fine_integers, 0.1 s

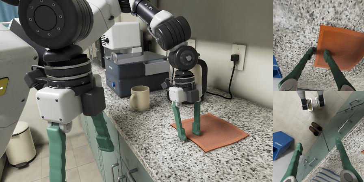R 432 20 1045, 0 0 -100, 0 100 0, 124. L 569 386 919, 13 -11 -99, 70 71 1, 40. Camera 624 -206 1289, -35 87 -35, 94 35 -5
43218,1984,104452,-2,31400,-4,12400,56947,38622,91856,11351,27527,-790,3982

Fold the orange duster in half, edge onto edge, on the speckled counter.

43302,2015,104453,-5,31406,-6,12400,56861,38590,91339,11365,27562,-937,0
